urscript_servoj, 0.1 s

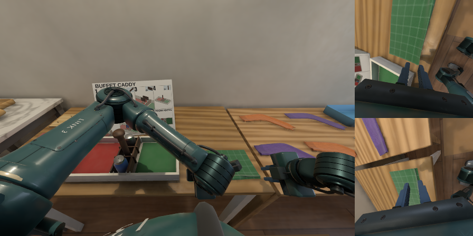R joints 73 77 -87 137 -124 67 -36, 387 -257 82, 43 9 -90, -88 -19 -44, 22. L joints 89 6 -103 122 63 -96 40, 333 -12 81, 43 9 -90, -88 -19 -44, 22. Torso joints 338. Base. Camera 114 17 499, 78 16 -61, 20 -98 0
servoj([1.2762, 1.3429, -1.5268, 2.3928, -2.1613, 1.1656, -0.6240]) # right
rq_move(204) # right
servoj([1.5613, 0.1020, -1.7913, 2.1290, 1.0968, -1.6774, 0.6957]) # left
rq_move(204) # left
set_torso([0.338])
set_base([0.000, 0.000, 0.0000])

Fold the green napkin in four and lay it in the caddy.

servoj([1.2780, 1.3367, -1.5410, 2.3876, -2.1690, 1.1615, -0.6290]) # right
servoj([1.5584, 0.1033, -1.8003, 2.1241, 1.0889, -1.6697, 0.6839]) # left
set_torso([0.341])
set_base([0.000, 0.000, 0.0004])
